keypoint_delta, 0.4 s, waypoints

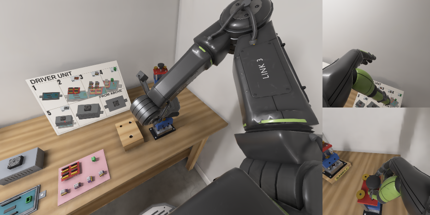R 12 378 387, -21 78 59, 94 -1 35, 20, tips 15 23 124, 15 71 125, 6 45 63, -10 43 56, -22 42 51. L -349 -25 156, 25 41 88, 83 37 -41, 96, tips 15 12 123, 21 -106 124, 4 -106 125, -13 -107 122, -28 -104 102. Base. Head -29 45. Camera 582, 0 71 71, 100 0 0

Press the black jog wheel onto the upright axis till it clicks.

R500506501514500504486500493t501533489i505467488m500500500r500500500l500500500 L500500500 B500500500
